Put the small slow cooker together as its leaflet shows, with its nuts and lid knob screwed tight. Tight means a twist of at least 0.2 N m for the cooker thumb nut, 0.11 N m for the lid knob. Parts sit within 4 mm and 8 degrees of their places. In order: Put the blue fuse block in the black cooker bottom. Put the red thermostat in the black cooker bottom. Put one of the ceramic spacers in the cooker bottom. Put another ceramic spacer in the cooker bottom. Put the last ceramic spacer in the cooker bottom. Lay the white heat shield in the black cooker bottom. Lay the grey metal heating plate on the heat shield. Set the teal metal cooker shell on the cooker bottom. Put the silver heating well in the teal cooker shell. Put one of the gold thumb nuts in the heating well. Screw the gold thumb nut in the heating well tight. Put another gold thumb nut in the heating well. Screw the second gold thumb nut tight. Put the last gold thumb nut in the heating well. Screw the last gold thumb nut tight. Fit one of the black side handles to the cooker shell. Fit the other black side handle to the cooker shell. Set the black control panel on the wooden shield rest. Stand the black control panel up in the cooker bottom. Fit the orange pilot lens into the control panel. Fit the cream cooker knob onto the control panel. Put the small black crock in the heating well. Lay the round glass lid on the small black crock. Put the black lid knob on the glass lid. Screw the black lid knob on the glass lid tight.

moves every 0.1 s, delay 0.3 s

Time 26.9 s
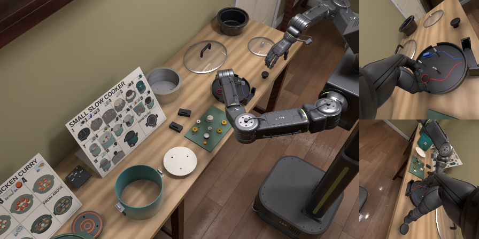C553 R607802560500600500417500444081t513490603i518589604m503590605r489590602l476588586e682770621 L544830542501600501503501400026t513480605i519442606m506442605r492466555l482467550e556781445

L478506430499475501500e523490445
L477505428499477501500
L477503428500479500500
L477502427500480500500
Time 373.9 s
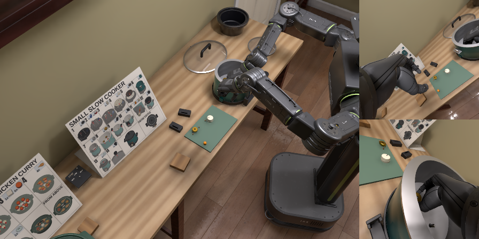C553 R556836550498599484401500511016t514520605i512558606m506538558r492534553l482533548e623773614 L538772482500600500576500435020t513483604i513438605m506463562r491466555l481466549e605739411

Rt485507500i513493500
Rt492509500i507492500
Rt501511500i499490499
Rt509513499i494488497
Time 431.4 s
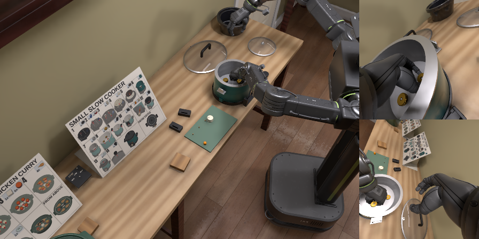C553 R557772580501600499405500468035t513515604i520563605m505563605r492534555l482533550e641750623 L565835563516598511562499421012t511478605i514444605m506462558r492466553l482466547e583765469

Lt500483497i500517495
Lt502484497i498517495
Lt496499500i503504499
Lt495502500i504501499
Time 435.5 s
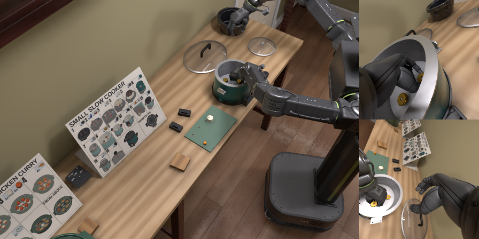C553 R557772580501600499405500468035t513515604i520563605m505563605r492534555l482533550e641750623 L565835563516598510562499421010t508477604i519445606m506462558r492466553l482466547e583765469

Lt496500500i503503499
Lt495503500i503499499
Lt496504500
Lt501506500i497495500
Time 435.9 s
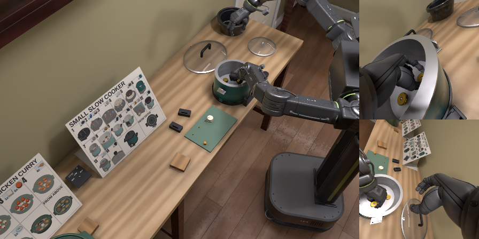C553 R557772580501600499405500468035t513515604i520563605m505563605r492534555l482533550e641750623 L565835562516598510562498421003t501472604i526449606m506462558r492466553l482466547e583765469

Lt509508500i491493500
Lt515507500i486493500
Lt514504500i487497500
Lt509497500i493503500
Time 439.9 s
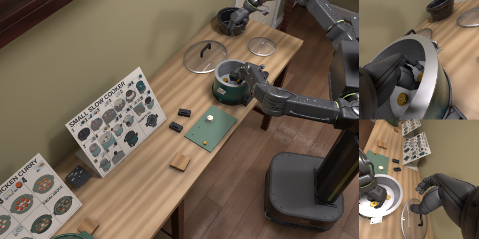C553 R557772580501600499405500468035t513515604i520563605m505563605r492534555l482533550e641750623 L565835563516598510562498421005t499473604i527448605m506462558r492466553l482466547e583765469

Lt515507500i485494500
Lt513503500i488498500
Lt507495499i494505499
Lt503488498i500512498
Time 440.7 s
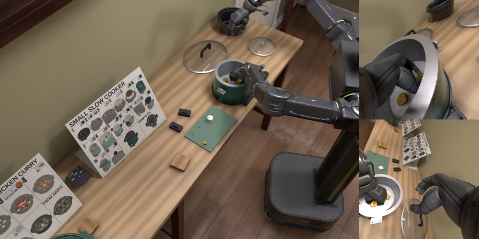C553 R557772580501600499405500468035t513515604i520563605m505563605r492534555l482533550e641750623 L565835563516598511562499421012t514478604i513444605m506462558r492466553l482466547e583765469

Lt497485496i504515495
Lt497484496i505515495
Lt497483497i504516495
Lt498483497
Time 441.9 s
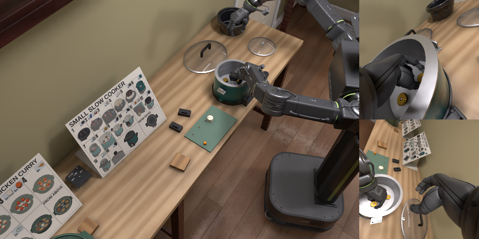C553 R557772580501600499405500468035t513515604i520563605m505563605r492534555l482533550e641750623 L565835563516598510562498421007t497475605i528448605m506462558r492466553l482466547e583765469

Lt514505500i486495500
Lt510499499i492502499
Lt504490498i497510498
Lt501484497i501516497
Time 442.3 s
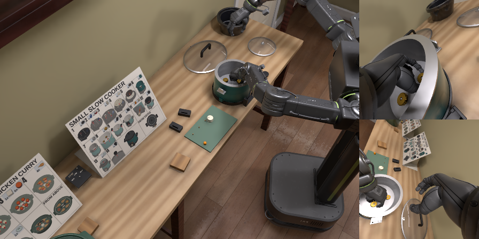C553 R557772580501600499405500468035t513515604i520563605m505563605r492534555l482533550e641750623 L565835563516598511562499421018t510482605i516441606m506462558r492466553l482466547e583765469

Lt497485497i502516496
hold
Li503515496
Lt498486496
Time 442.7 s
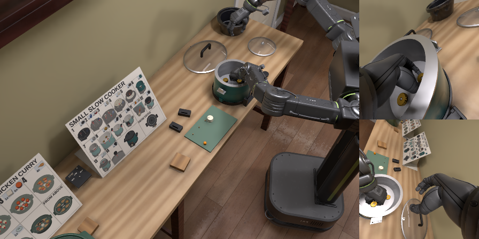C553 R557772580501600499405500468035t513515604i520563605m505563605r492534555l482533550e641750623 L565835563516598511562499421012t513478604i512444605m506462558r492466553l482466547e583765469

Li504515495
Lt498485497
Lt497485497i503516495
Lt498484497i502516495
hold
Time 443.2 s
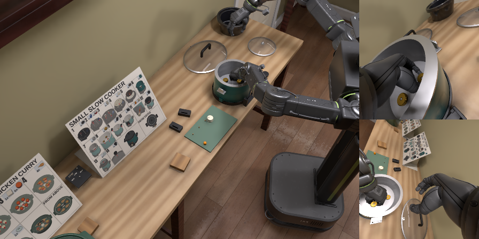C553 R557772580501600499405500468035t513515604i520563605m505563605r492534555l482533550e641750623 L565835563516598511562499421012t511478604i515445606m506462558r492466553l482466547e583765469

Lt497500500i502502499
Lt497503500i502499499
Lt497504500i503498499
Lt500504500i501498500
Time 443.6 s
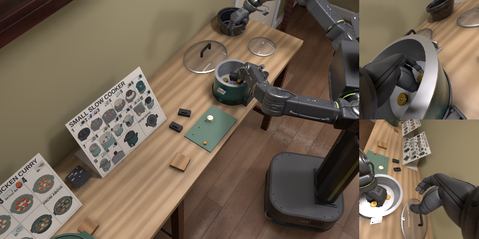C553 R557772580501600499405500468035t513515604i520563605m505563605r492534555l482533550e641750623 L565835563516598510562498421009t506476605i520445606m506462558r492466553l482466547e583765469

Lt504504500i497497500
Lt508504500i492497500
Lt510503500i490498500
Lt507499500i493501500
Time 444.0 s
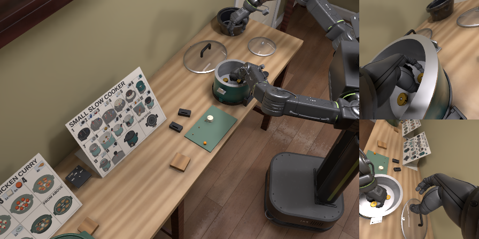C553 R557772580501600499405500468035t513515604i520563605m505563605r492534555l482533550e641750623 L565835563516598510562499421015t504480605i523443605m506462558r492466553l482466547e583765469

Lt504493499i498507499
Lt501486497i501514497
Lt501484496i502516496
Lt497486497
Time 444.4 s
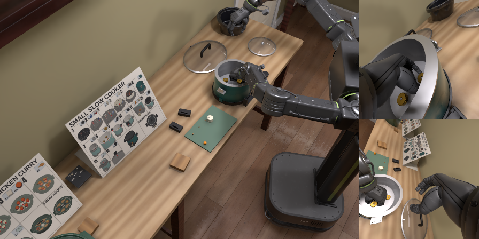C553 R557772580501600499405500468035t513515604i520563605m505563605r492534555l482533550e641750623 L565835563516598511562499421018t514482605i512441605m506462558r492466553l482466547e583765469

hold
hold
Li503514496
hold
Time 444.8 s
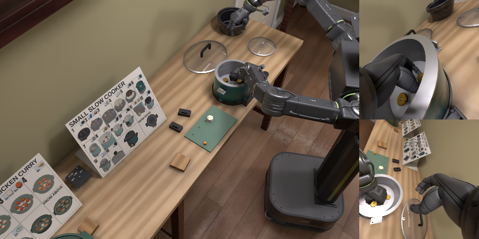C553 R557772580501600499405500468035t513515604i520563605m505563605r492534555l482533550e641750623 L565835563516598511562499421012t514478604i513445605m506462558r492466553l482466547e583765469

hold
Lt498486496
Li502514495
hold
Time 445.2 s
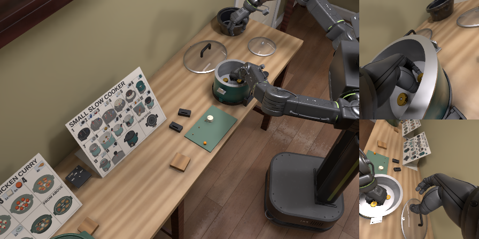C553 R557772580501600499405500468035t513515604i520563605m505563605r492534555l482533550e641750623 L565835563516598511562499421011t512478604i514445605m506462558r492466553l482466547e583765469

Lt500502500i501499500
Lt500505500i501496500
Li501496500
Lt501504500i499497500
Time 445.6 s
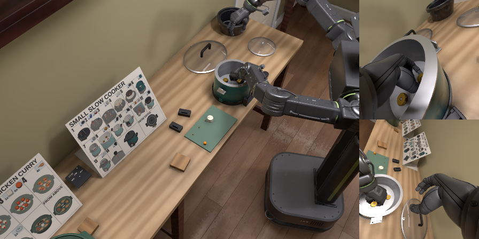C553 R557772580501600499405500468035t513515604i520563605m505563605r492534555l482533550e641750623 L565835563516598510562499421011t510478604i515445605m506462558r492466553l482466547e583765469

Lt503502500i497498500
Lt504501500i496499500
Lt504499500i497501500
Lt502495499i499505499
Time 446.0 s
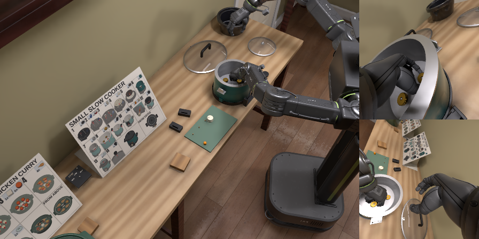C553 R557772580501600499405500468035t513515604i520563605m505563605r492534555l482533550e641750623 L565835562516598511562499421018t511483604i515441605m506462558r492466553l482466547e583765469

Lt501488498i501512498
Lt500484497i502516496
Lt497486497i502515496
hold
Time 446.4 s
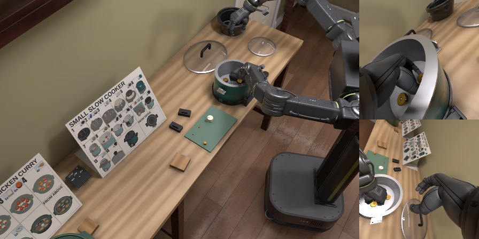C553 R557772580501600499405500468035t513515604i520563605m505563605r492534555l482533550e641750623 L565835563516598511562499421015t515480604i512443605m506462558r492466553l482466547e583765469

hold
hold
Li503514496
hold
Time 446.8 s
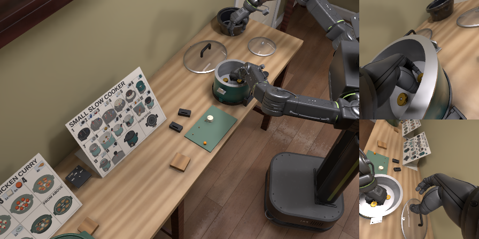C553 R557772580501600499405500468035t513515604i520563605m505563605r492534555l482533550e641750623 L565835563516598511562499421012t513478604i512445605m506462558r492466553l482466547e583765469

hold
hold
Lt499487497
Lt502488497i501513496
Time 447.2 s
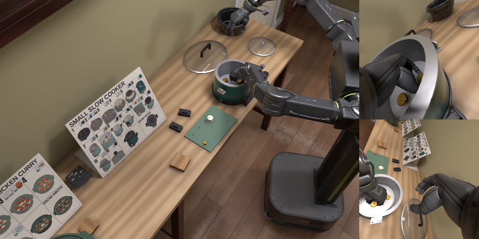C553 R557772580501600499405500468035t513515604i520563605m505563605r492534555l482533550e641750623 L565835563516598511562499421012t512478604i514445605m506462558r492466553l482466547e583765469

Lt501495499i500506498
Lt501503500i500498500
Lt501505500i500496500
hold
Lt500503500
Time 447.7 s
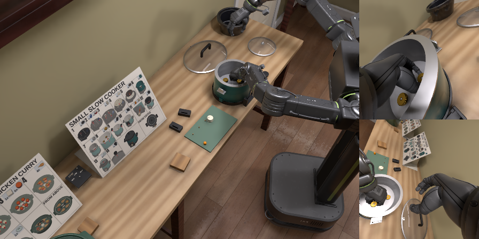C553 R557772580501600499405500468035t513515604i520563605m505563605r492534555l482533550e641750623 L565835563516598510562499421013t513479604i514444605m506462558r492466553l482466547e583765469

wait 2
Lt500499500
Lt499499500i499499500m499501503r500500502l500500501
Lm499501504
Lt499498500i499501500r500501502l501501503
Lt500496500i500504500
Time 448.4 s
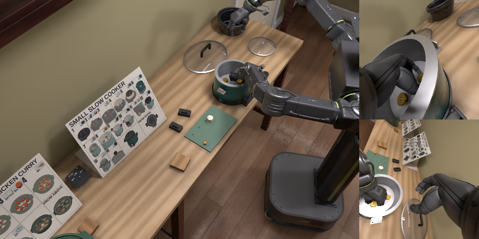C553 R557772580501600499405500468035t513515604i520563605m505563605r492534555l482533550e641750623 L565835563516598511562499421018t513482604i513440605m506463559r492466553l482466548e583765469

Lt500496500
Lt500496500i500505500
Lt500501500i500505500
Lt500498499i500503499l500500499
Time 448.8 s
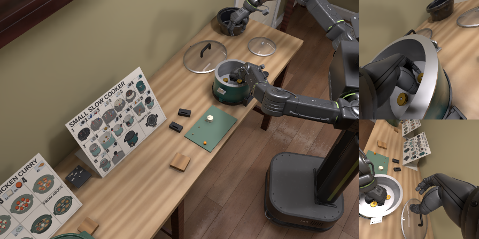C553 R557772580501600499405500468035t513515604i520563605m505563605r492534555l482533550e641750623 L565835563516598511562499421015t513480604i513442605m505464562r492467555l482467550e583765469

Lt501493498i501507498m500500498r500499498l500500498
Lt501487497i501511496m500500497r500500497
Li501510497l500500498
Li501510497m500500497r500500498l501500498
Lr500500498
Lm500500497r500500498l500500498
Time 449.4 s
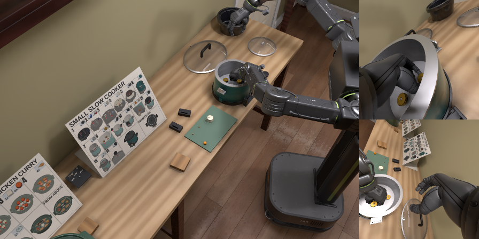C553 R557772580501600499405500468035t513515604i520563605m505563605r492534555l482533550e641750623 L565835563516598511562499421011t512478604i513444605m505463560r492466553l482467549e583765469

Lr500500498l500500498
hold
Lm500500498r500500498l500500498
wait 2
Lm500499498r499499499l500499499
hold
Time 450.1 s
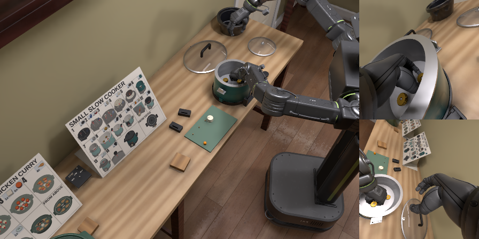C553 R557772580501600499405500468035t513515604i520563605m505563605r492534555l482533550e641750623 L565835563516598510562499421011t512478604i513444605m505463555r492467549l482467544e583765469

hold
hold
Lr500499499l500499499
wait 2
Lt501493498i501507498m500500501r500501501l500501501
Lt500504500i500496500m500500502r500501502l500501502
Lt500505500i500495500r500501503
Lm500500502l501500502
Lt501502500i499498500m500500502r500500502
hold
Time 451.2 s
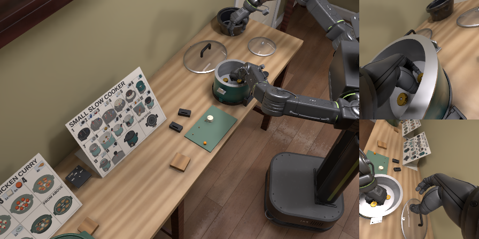C553 R557772580501600499405500468035t513515604i520563605m505563605r492534555l482533550e641750623 L565835563516598510562499421014t512480604i513442605m505462554r492466549l482466544e583765469

Lt502499500i500501500m500500502r500500502l500500501
Lt501495499i501506499
Lt501488498i502512498
Lt500484497i502516497l500500501
Lt497486497i502514497m500500501
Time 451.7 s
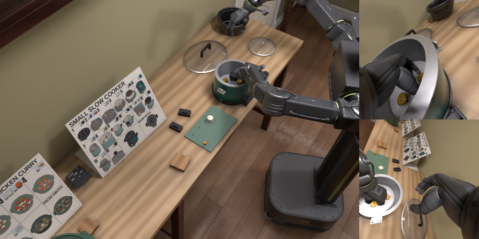C553 R557772580501600499405500468035t513515604i520563605m505563605r492534555l482533550e641750623 L565835563516598511562499421017t514481604i512441605m505463557r492466552l482466546e583765469

Li502514496
Lt497486497i503514496r500500501
Lt497485496i504515495
Lt497484496
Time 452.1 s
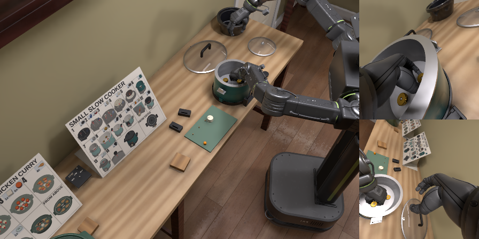C553 R557772580501600499405500468035t513515604i520563605m505563605r492534555l482533550e641750623 L565835563516598511562499421011t512478604i513444605m505463558r492466552l482466547e583765469

Lt497483496i503516495
Lt498483497i502516495
Lt499483497i501517495
Lt502483497
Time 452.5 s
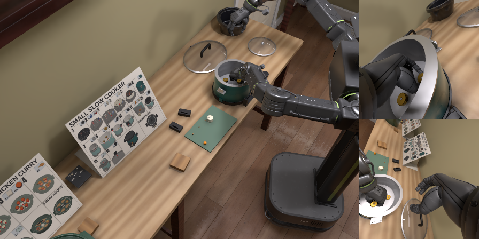C553 R557772580501600499405500468035t513515604i520563605m505563605r492534555l482533550e641750623 L565835563516598510562498421010t507476604i518445605m505463558r492466553l482466547e583765469

Lt496498500i503503499
Lt495502500i504501499
Lt495503500i504499499
Lt500505500i500497500m500500501
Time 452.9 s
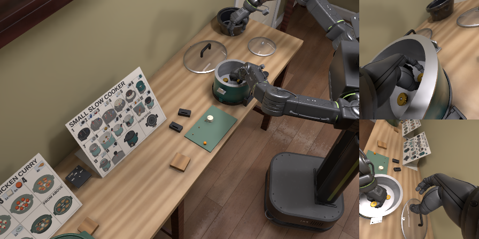C553 R557772580501600499405500468035t513515604i520563605m505563605r492534555l482533550e641750623 L565835563516598510562498421004t500471604i525448605m505463558r492466553l482466547e583765469

Lt507508500i493493500
Lt514508500i487493500
Lt515506500i486495500
Lt510500500i491501500
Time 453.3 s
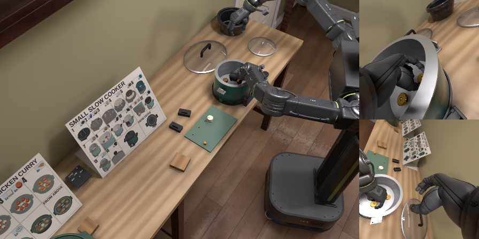C553 R557772580501600499405500468035t513515604i520563605m505563605r492534555l482533550e641750623 L565835563516598510562499421010t499476604i526445605m505463559r492466553l482466547e583765469

Lt504492499i497509499
Lt501485497i501515497
Lt498485497i503515497
hold
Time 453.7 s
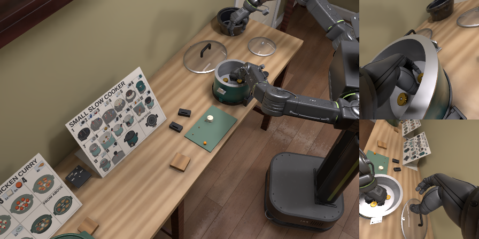C553 R557772580501600499405500468035t513515604i520563605m505563605r492534555l482533550e641750623 L565835563516598511562499421014t513479604i512443605m505463559r492466553l482466547e583765469

Lt498486496i503514496
Lt498486496
Lt498485496i503515495
Lt498484496i503515495
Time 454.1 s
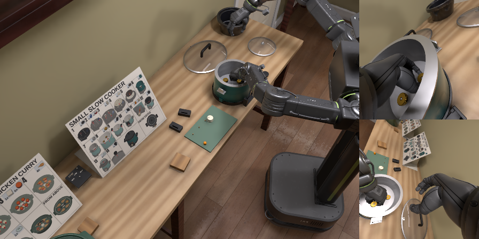C553 R557772580501600499405500468035t513515604i520563605m505563605r492534555l482533550e641750623 L565835563516598511562499421011t511477604i514444605m505463559r492466553l482466547e583765469

Lt498483497i503516495
Lt499483497i501516495
Lt501483498i499517495
Lt496498500i503504499
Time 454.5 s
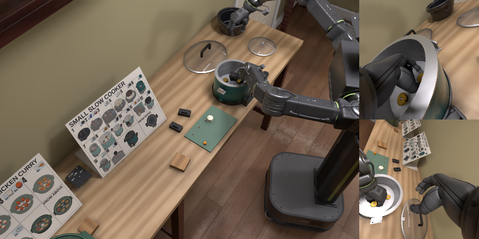C553 R557772580501600499405500468035t513515604i520563605m505563605r492534555l482533550e641750623 L565835563516598510562498421009t506475604i520445605m505463559r492466553l482466547e583765469

Lt496501500i503501499
Lt495503500i504499500
Lt498504500i501498500
Lt504507500i496494500
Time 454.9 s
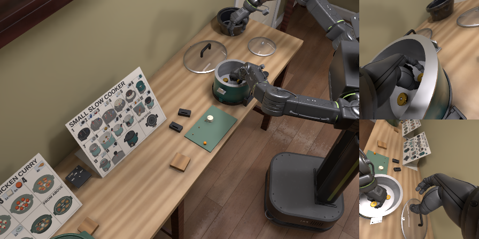C553 R557772580501600499405500468035t513515604i520563605m505563605r492534555l482533550e641750623 L565835563516598510562498421004t499472604i526448605m505463559r492466553l482466547e583765469

Lt511508500i488493500
Lt515507500i485494500
Lt512502500i489498500
Lt507495499i495506499
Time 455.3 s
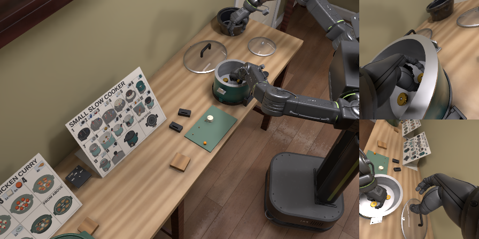C553 R557772580501600499405500468035t513515604i520563605m505563605r492534555l482533550e641750623 L565835563516598511562499421013t502479604i523443605m505463559r492466553l482466547e583765469

Lt503487497i501513497
Lt501484496i502516496
Lt497486497
Li502514496
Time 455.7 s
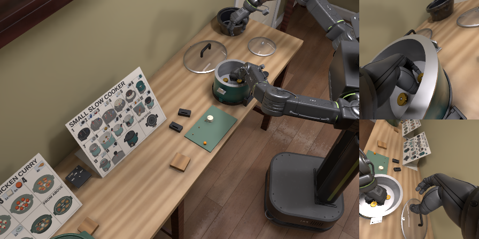C553 R557772580501600499405500468035t513515604i520563605m505563605r492534555l482533550e641750623 L565835563516598510562499421013t513478604i513444605m505463559r492466553l482466547e583765469

Lt497486497i503514496
Lt497485496i504515495
Lt497484496i504515495
Lt498483496i504516495
Lt499483497
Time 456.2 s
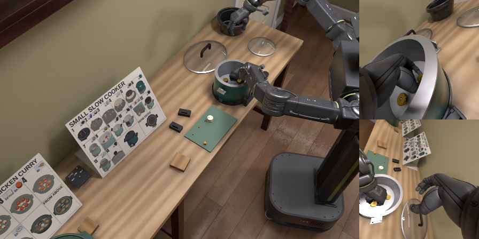C553 R557772580501600499405500468035t513515604i520563605m505563605r492534555l482533550e641750623 L565835563516598510562499421011t510477604i515444605m505463559r492466553l482466547e583765469

Lt500483497i500517495
hold
Lt496499500i503503500
Lt494502500i504500499
